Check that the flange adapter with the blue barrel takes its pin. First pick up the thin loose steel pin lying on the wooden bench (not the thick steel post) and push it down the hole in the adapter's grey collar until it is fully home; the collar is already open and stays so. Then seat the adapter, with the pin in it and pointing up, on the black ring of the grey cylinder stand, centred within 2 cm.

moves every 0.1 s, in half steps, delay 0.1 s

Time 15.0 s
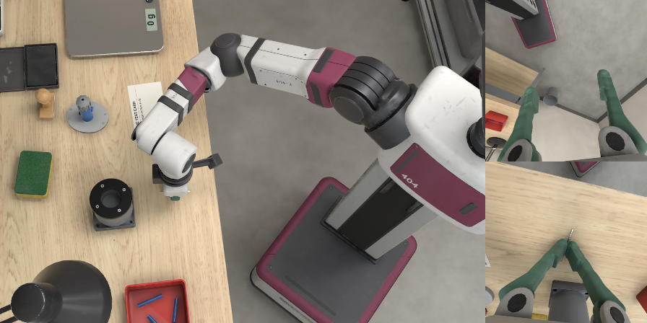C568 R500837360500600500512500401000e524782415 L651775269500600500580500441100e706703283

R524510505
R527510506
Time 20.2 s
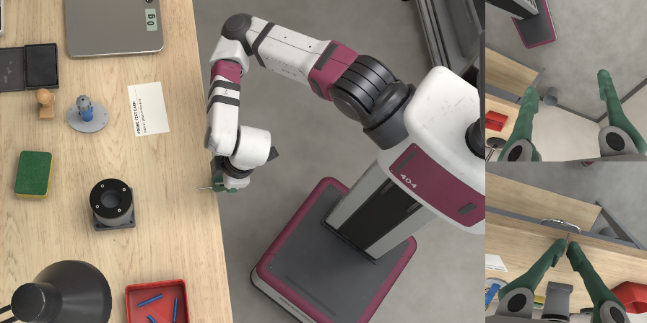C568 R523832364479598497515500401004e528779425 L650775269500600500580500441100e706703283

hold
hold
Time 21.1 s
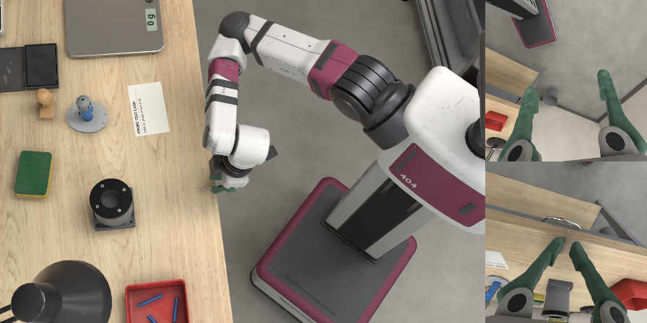C568 R522831364479598496515500401014e528778425 L650775269500600500580500441100e706703283

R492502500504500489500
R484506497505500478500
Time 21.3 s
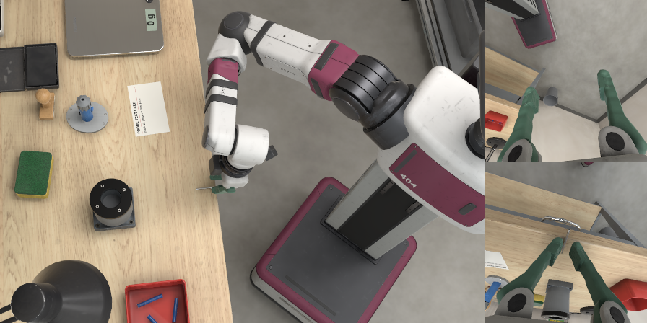C568 R522831364483599498515500401014e527778424 L650775269500600500580500441100e706703283

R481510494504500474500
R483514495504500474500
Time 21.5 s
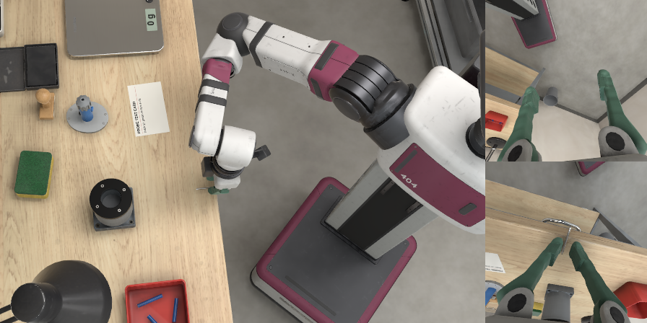C568 R520833363493600499515500401014e526778423 L650775269500600500580500441100e706703283

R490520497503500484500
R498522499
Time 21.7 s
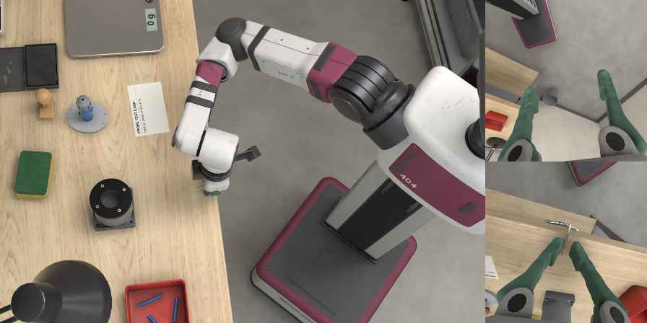C568 R518835363500600500515500401014e527781421 L650775269500600500580500441100e706703283

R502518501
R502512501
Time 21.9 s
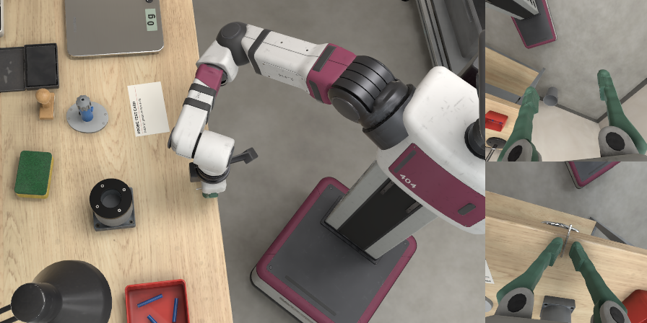C568 R518837363500600500515500401014e528783421 L650775269500600500580500441100e706703283

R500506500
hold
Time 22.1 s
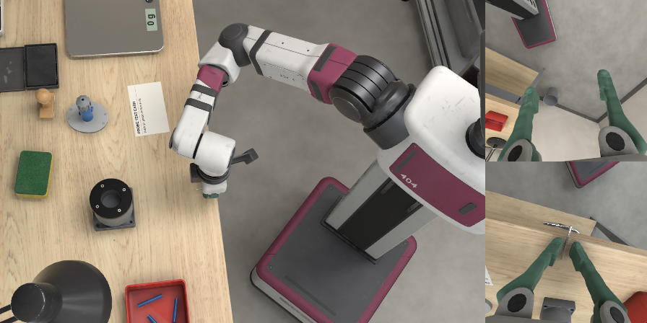C568 R518837363500600500515500401014e528783421 L651775269500600500580500441100e706703283

hold
R500504500500500500493
R500504500500500500493
R500504500500500500493
hold
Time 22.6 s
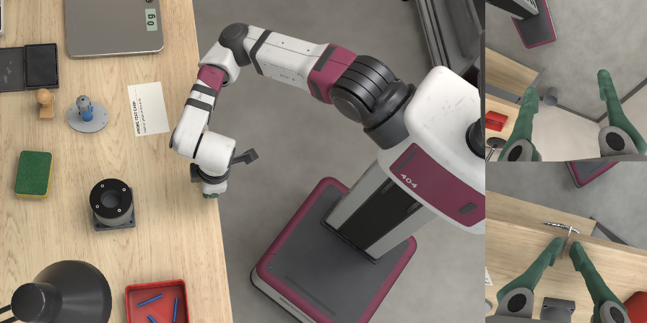C568 R518837363500600500515500401014e528783421 L650775269500600500580500441100e706703283

hold
R499504502500500500491
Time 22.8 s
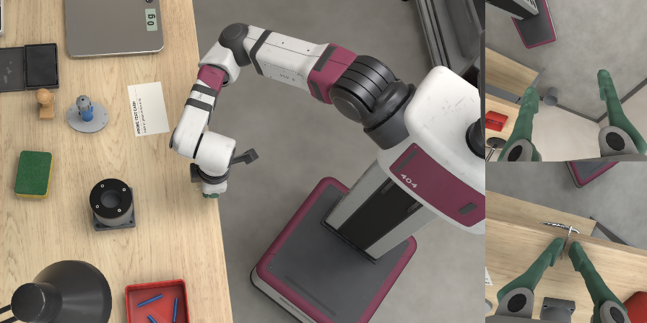C568 R518837363500600500515500401004e528783421 L650775269500600500580500441100e706703283

hold
hold
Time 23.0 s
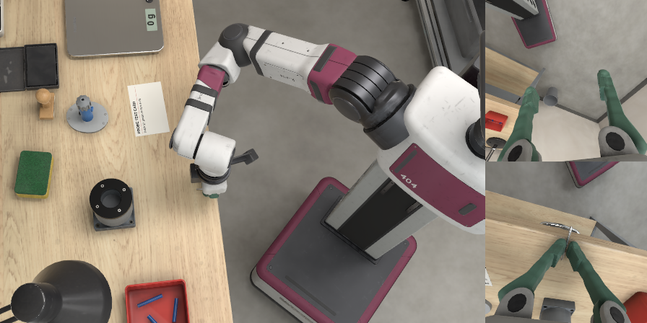C568 R518837363500600500515500401004e528783422 L650775269500600500580500441100e706703283

hold
hold
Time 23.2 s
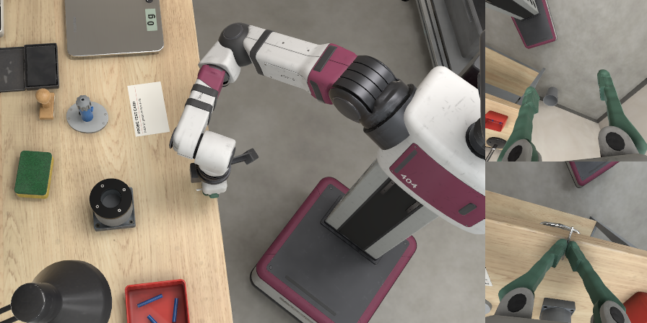C568 R518837363500600500515500401000e528783422 L650775269500600500580500441100e706703283

hold
hold
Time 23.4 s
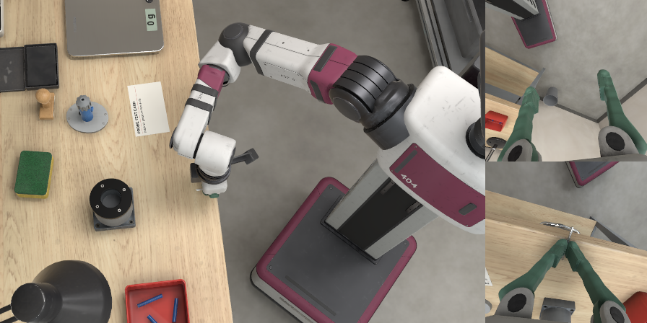C568 R518837363500600500515500401000e528783422 L651775269500600500580500441100e706703283

R497504501
R497508501
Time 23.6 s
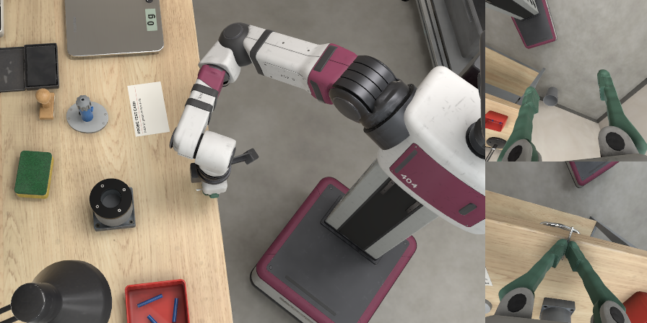C568 R518837363500600500515500401000e528783422 L651775269500600500580500441100e706703283

R499510502
R504510501
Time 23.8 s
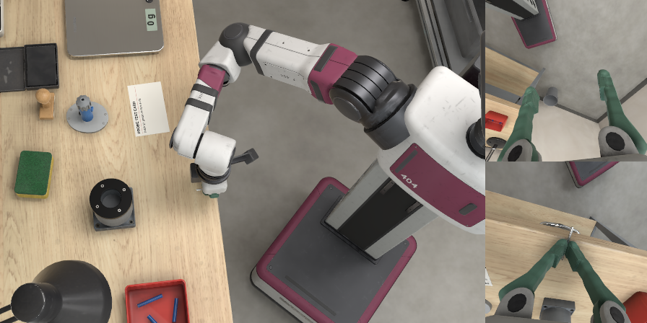C568 R518837363500600500515500401000e528783422 L651775269500600500580500441100e706703283

R506510502
R506510502
